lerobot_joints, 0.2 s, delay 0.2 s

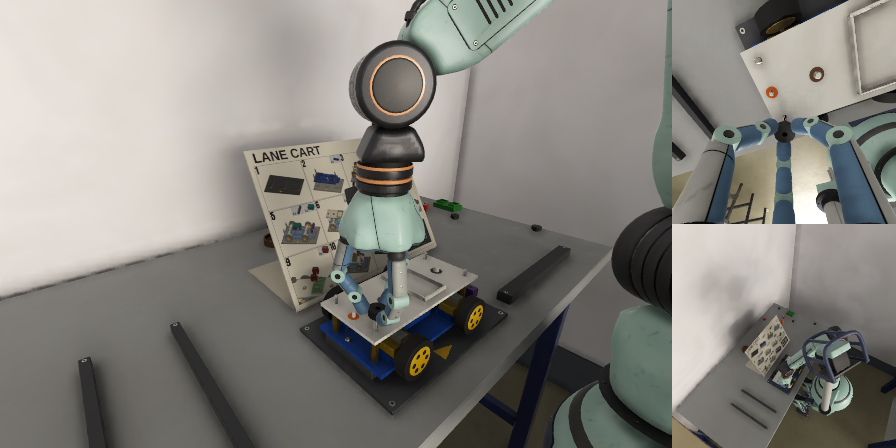R joints -47 -6 129 -11 50 -165, 212 228 116, 0 0 -100, -79 -62 0, 19, tips 0 -16 147, 15 9 147, -16 9 146. Torso joints 165. Base. Camera -20 488 360, 71 -60 -37, -64 -77 0
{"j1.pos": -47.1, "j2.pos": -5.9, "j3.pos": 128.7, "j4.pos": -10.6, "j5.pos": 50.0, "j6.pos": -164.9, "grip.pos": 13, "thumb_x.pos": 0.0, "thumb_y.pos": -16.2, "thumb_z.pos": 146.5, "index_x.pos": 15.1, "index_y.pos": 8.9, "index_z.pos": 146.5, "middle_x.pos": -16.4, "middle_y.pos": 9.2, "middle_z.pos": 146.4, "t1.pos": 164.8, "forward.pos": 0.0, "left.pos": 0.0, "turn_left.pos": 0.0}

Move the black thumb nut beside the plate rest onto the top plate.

{"j1.pos": -46.4, "j2.pos": -5.1, "j3.pos": 128.8, "j4.pos": -10.6, "j5.pos": 49.0, "j6.pos": -170.1, "grip.pos": 3, "thumb_x.pos": 0.0, "thumb_y.pos": -5.8, "thumb_z.pos": 141.8, "index_x.pos": 1.7, "index_y.pos": 0.4, "index_z.pos": 139.1, "middle_x.pos": -3.0, "middle_y.pos": 1.5, "middle_z.pos": 139.7, "t1.pos": 164.8, "forward.pos": 0.0, "left.pos": 0.0, "turn_left.pos": 0.0}
